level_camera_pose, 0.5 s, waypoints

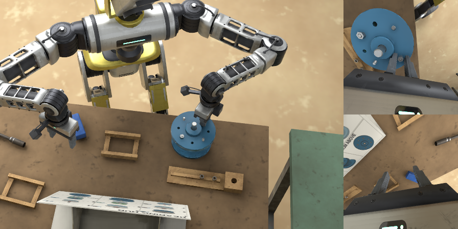R -257 1505 849, 0 100 0, -87 0 49, 65. L 201 1571 975, -1 100 1, 51 0 86, 20. Base. Camera 2466, 5 84 53, 100 -6 0
R436876462500600500413500549065 L550893494499600501551500586020 B500500500

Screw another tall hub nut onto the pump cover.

L550893494499600500445499583020
